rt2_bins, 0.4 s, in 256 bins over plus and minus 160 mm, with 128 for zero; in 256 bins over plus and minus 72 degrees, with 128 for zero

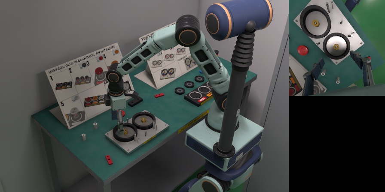R 371 318 959, 1 1 -100, -91 42 0, 100. Base. Camera -610 1094 2055, 58 -56 -60, -69 -72 1

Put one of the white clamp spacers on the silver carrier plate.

0 181 195 133 128 128 97 186 128 128 128
